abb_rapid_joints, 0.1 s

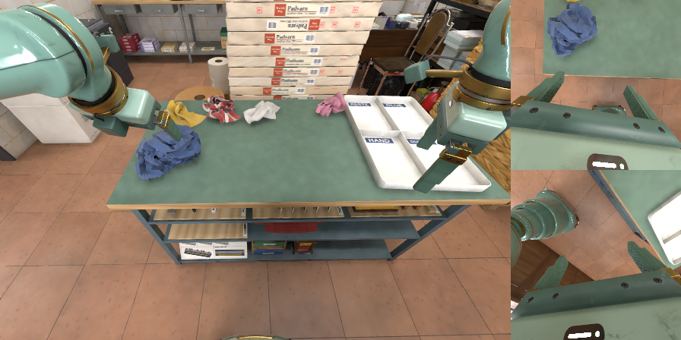R joints 112 66 -92 119 147 -123 37, 382 -300 1173, 0 0 -100, 87 -50 0, 110. L joints 103 55 -85 125 106 -105 93, 471 220 1174, 49 0 -87, -15 -99 -9, 110. Torso joints 401. Base. Head 0 48. Camera 124 0 1437, 67 0 -74, 0 -100 0
T_ROB_R: MoveAbsJ [112.3,65.7,-91.7,119.4,146.5,-123.2,37.4], vmax, fine, tool0;
T_ROB_R: g_MoveTo 110.0;
T_ROB_L: MoveAbsJ [103.0,54.9,-84.9,125.0,106.4,-105.3,93.4], vmax, fine, tool0;
T_ROB_L: g_MoveTo 110.0;
Set_torso [401.1];
Set_base [0.0,0.0,0.0];
Set_head [0.1,47.9];

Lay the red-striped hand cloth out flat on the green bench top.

T_ROB_R: MoveAbsJ [113.8,66.2,-91.4,120.3,147.7,-123.9,38.3], vmax, fine, tool0;
T_ROB_L: MoveAbsJ [104.4,55.2,-84.5,126.0,107.7,-106.3,94.4], vmax, fine, tool0;
Set_torso [377.8];
Set_base [0.0,-0.1,0.0];
Set_head [0.0,47.9];
